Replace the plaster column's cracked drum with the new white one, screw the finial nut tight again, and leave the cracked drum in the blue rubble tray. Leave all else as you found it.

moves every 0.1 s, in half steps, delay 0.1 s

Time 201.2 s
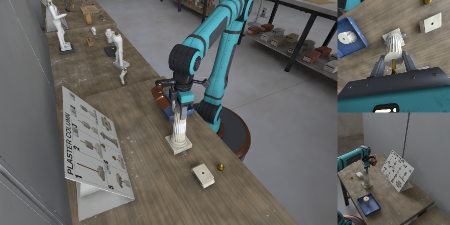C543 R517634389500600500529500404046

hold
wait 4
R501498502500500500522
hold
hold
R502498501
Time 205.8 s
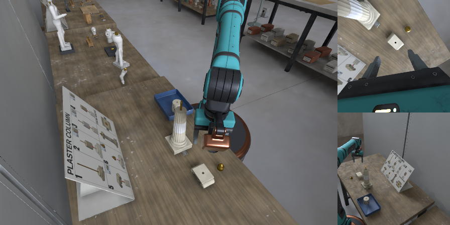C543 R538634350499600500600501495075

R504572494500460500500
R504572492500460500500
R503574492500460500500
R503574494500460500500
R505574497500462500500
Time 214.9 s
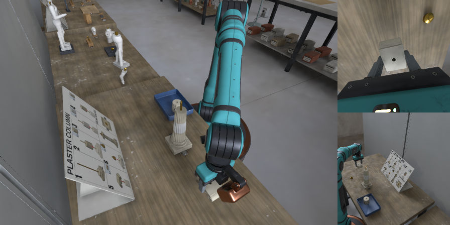C543 R540653328500600499587500550056

R491398527500504500500
R491398529
R492398527500504500500
R493396526
R492392523502504501500
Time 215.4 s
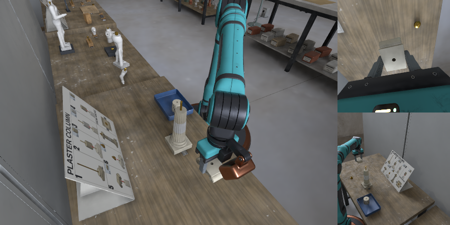C543 R538632333500600499588501547056

R491392525
R489398528
R486408536500502500500
R485418546
R480436560
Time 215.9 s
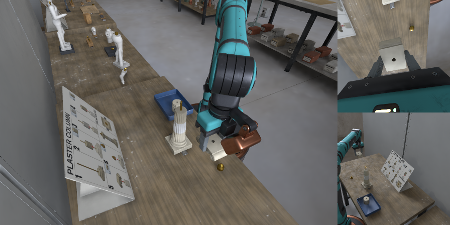C543 R536612339500600500589501546056

R478452574500502500500
R472470585
R467482595
R465492601
R463496600
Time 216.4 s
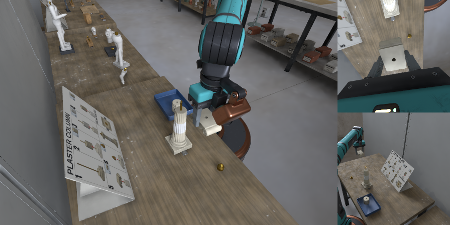C543 R531604354500600499589500545056

R463498600
R464498598
R464496598
R467498596
R469498588
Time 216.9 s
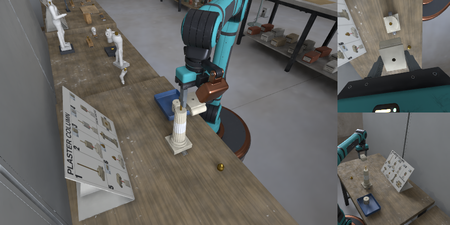C543 R523604375500600499589500545056

R475502577
R481506560
R487510543
R493514523
R496516512
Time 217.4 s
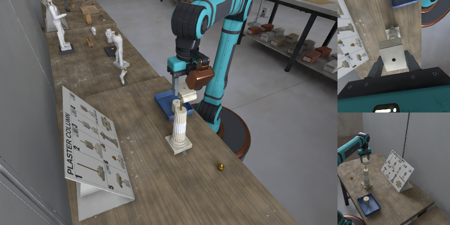C543 R518605388500600500589500545056

R500518504
R501516503
R502516501
R502514501
R502510501
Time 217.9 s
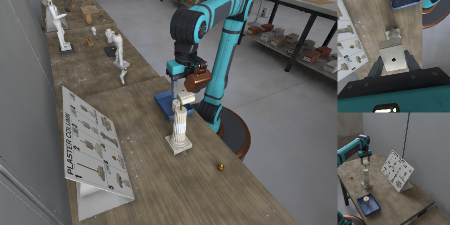C543 R518609389500600500589501545056

R503504504
R503500504
hold
hold
hold
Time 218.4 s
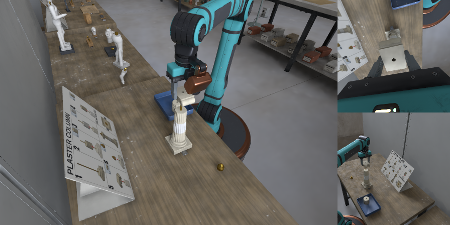C543 R518611389500600500589500545056

hold
hold
hold
R502500501
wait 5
R501500503
hold
R499502502
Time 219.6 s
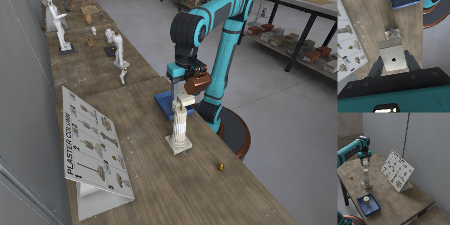C543 R518611389500600500589500545056

R499502502
R496502503
R498502504
R499502502500498500500
R502502501
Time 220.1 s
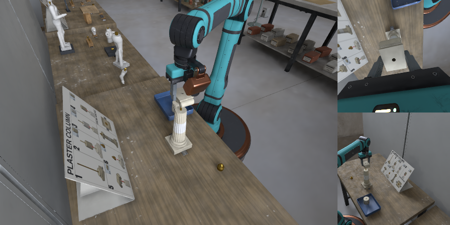C543 R517612389500600500589500545056

R502502501
hold
R501502503
R501502503
R501504503
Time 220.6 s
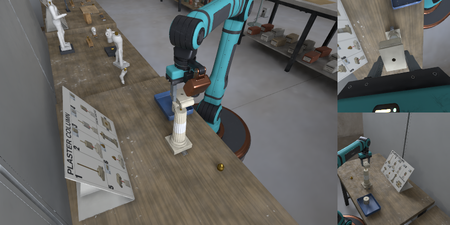C543 R517613389500600500589500546056

R502502501
R502504501
R502504501
R501504503
R501502503
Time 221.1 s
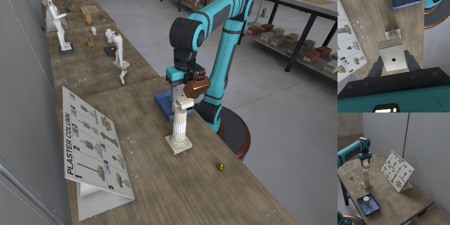C543 R517615389500600500589500546056

R501502503
R502502501
R502502501
R502502501
R499502502
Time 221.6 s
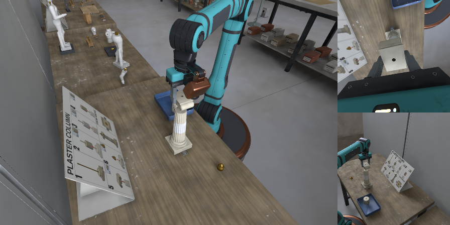C543 R517616389500600500589500546056

R501502503
R501502503
R504504502
R502506501
R502510501
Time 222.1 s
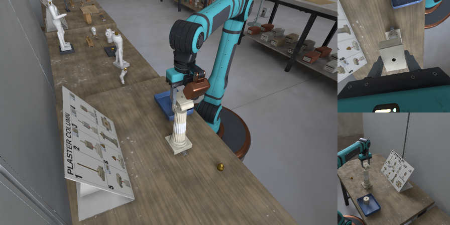C543 R517616389499600499589501546056

R502498501
hold
hold
hold
hold
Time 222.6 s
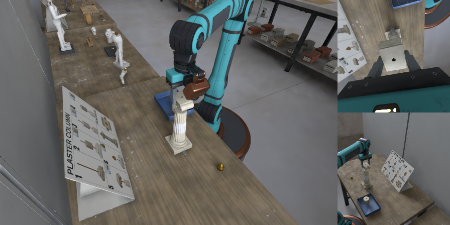C543 R517616389500600500589500546056

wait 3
R504498502
hold
hold
R501498503
R501500503
hold
R502500501
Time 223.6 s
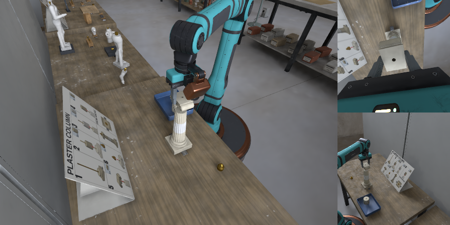C543 R518617389500600500589501546056

R502500501
R502502501
R501504503
R501504503
R501504503
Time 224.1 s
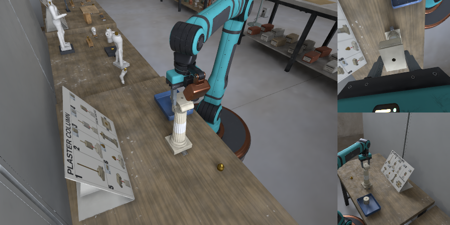C543 R518618389500600500589500546056

R501506503
R501510503
R501512503
R501512503
R501510503
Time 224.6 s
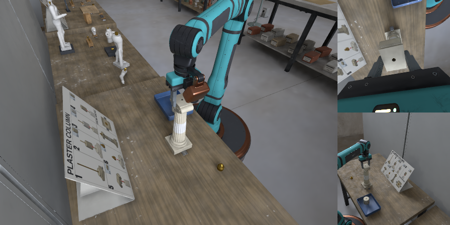C543 R517620389500600500589500546056

R501510503
R504510502
R502508501
R502506501
R501504503
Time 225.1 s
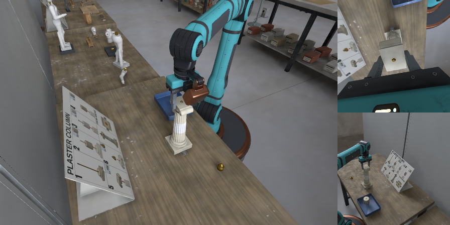C543 R518622389500600500589500546056

R501504503
R501504503
R502504501
R502504501
R502504501
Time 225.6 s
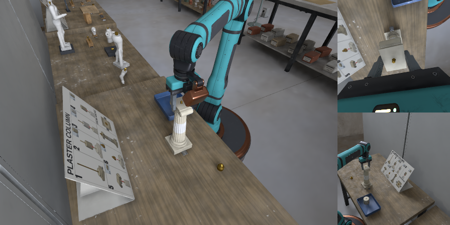C543 R518624389500600500589500546056

hold
R501502503
R501504503
R502506501
R502498501
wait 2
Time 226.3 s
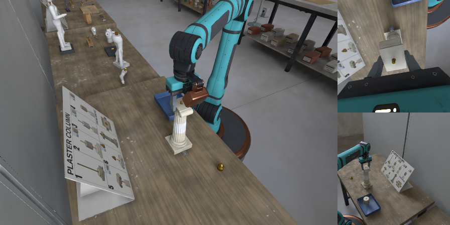C543 R518624389500600500589500546056

hold
hold
hold
R501498503500500500518
hold
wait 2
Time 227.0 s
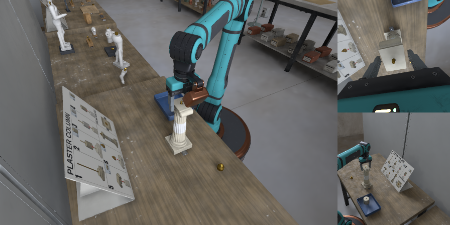C543 R518624389500600500589500546074

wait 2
R502494501
R502490501
R502482501
R501476503
R501466503
R502460501
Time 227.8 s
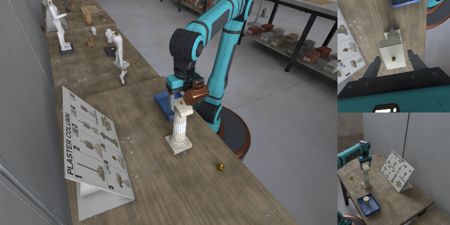C543 R518621389500600500589500546074

R503458499
R507458495
R518464487
R532472478500502500500
R551484466
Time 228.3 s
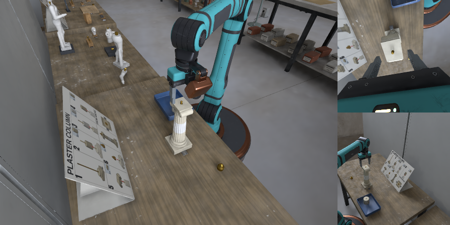C543 R520613387500600500589500546074

R565494457
R576502447
R583506443
R587506439
R587508439499502497496
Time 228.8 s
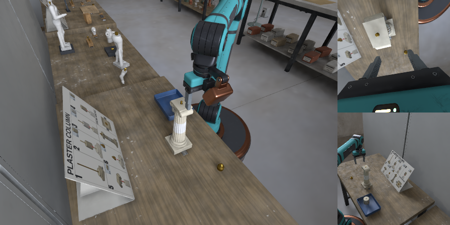C543 R535613376499600500589501545074

R585508438
R582512440499502497496
R576520446
R570534454498500499496
R555554465
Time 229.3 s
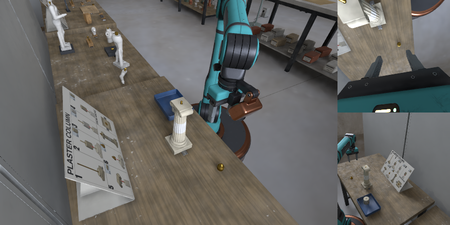C543 R551617364500600500590500544062

R544570475498500499496
R529586481
R522596486500502500496
R514600489
R513602491500500500496
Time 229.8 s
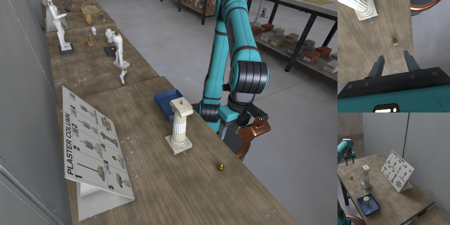C543 R558635359500600500590500544054

R512600493
R512600494498500499496
R511592496498500499500
R506584496
R503570499
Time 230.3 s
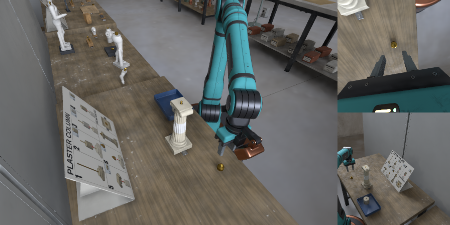C543 R560655358500600500590500544046

R500562500
R499552502
R500546500
R502538501
R502532501
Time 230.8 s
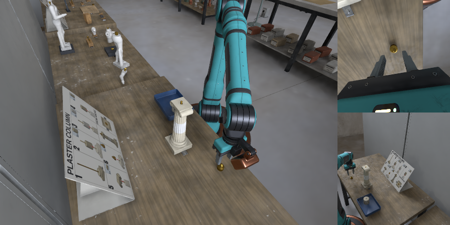C543 R560667357500600500590500544046

R502522501
R499512502
hold
hold
hold
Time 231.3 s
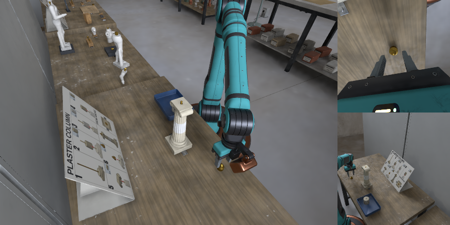C543 R560671357500600500590500544046

R499500502500500500497
hold
R501504503
R501508503
R500512504
R498514504500500500497
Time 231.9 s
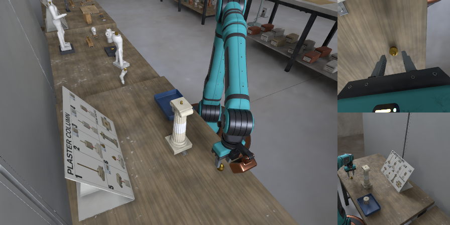C543 R560672357500600500590500544043

R499516502
R501518503
R501520503
R501520503
R499520502
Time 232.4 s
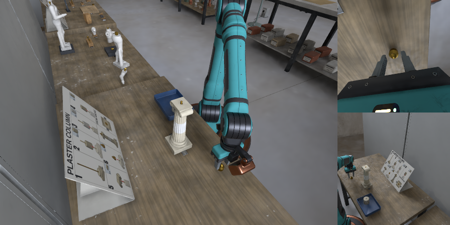C543 R560676357500600500590500544040

R499518502500500500497
R499516502
R499512502
R499508502
R499504502
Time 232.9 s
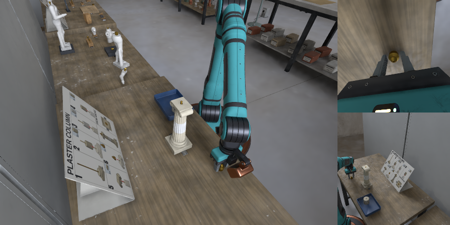C543 R560680357500600501590500544037

hold
hold
hold
R501498503500500500495
hold
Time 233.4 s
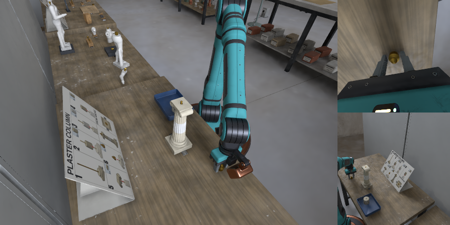C543 R560680357500600500590500544032

R500498504500500500494
hold
R499496502498500499494
hold
hold
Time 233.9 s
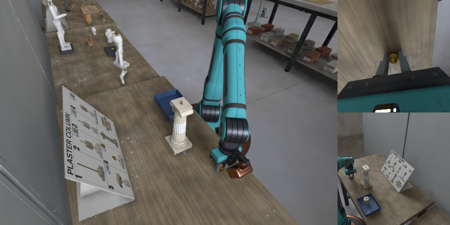C543 R560680357500600500590500544027

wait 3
R501494503
R501490503
R501484503
R499476502
R499466502499498502500
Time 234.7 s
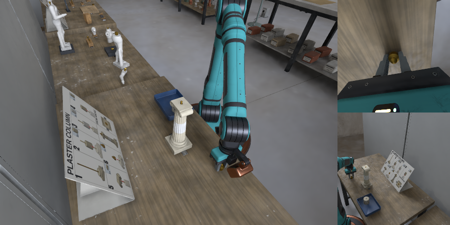C543 R560679357500600500590500544027

R498456504
R497442505
R495430506
R494416508
R491408509
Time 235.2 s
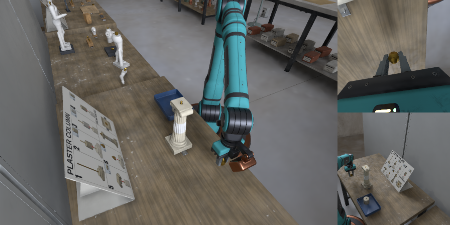C543 R559667358500600500589500545027

R491400509
R490396511
R490392511
R487390512
R487392512
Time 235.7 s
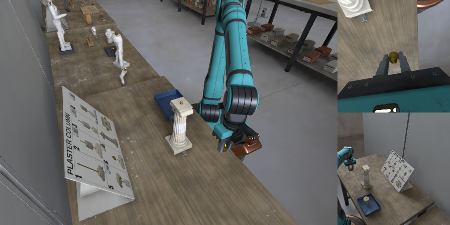C543 R557646360500600499589501545027

R489392513
R491392513
R491392513
R489392513
R484396514
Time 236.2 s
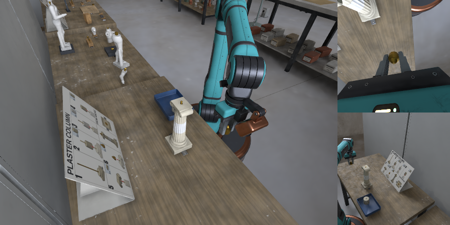C543 R555623362500600499590501545027

R475410519
R464428527
R452448538
R440462548
R428476558
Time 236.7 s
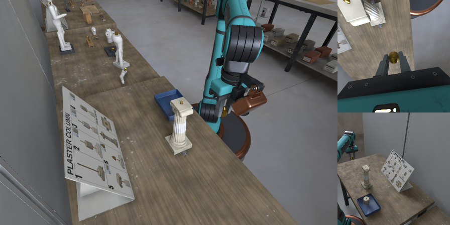C543 R547609368500600499590500545027

R420488563
R414494564
R411496565
R413498566
R417500564
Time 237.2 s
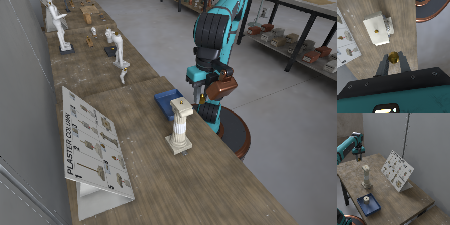C543 R529608380500600499590500545027

R429504556
R444506546
R462512530
R477516520
R489520508
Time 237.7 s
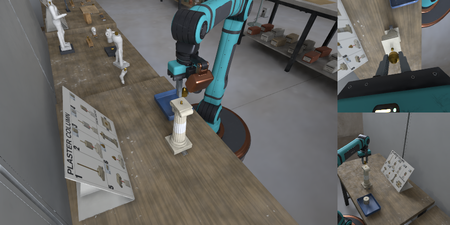C543 R518610389500600499589500545027

R496520504
R500518500
R502516501
R502510501
R502506501
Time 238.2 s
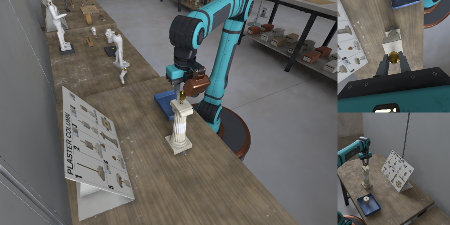C543 R517614389500600500590500545027

hold
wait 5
R502500501
R502502501
hold
R502502501
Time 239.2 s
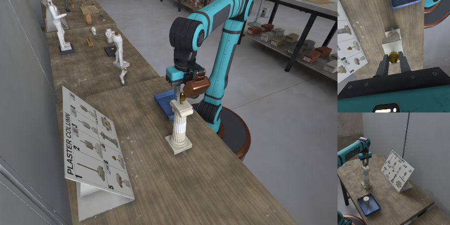C543 R517615389500600500590500545027

R502502501
R502502501
R502502501
R501502503
R501502503
